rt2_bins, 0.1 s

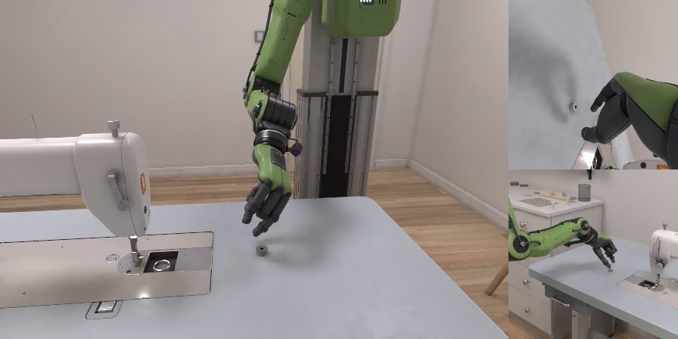R 525 -350 811, 20 -52 -83, 96 29 5, 19, tips 15 22 124, 16 70 125, 7 43 74, -10 41 66. Camera 1033 -390 1102, -93 8 -35, 9 100 -1

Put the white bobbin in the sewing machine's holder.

0 129 128 128 128 128 128 225 126 116 131 126 142 131 127 128 129 128 127 129
